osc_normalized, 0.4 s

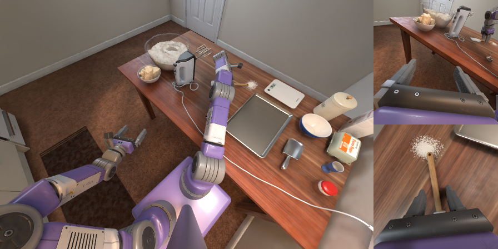R 302 -761 27, -37 -42 -83, -67 74 -7, 49. L 406 -51 100, 50 -78 -37, -83 -55 5, 94. Camera 17 -44 691, 35 -33 -88, -69 -72 0

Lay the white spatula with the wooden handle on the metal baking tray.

[-0.024, -0.028, -0.060, 0.000, 0.000, 0.000, -0.05, 0.000, 0.000, 0.000, 0.000, 0.000, 0.000, -1.00]
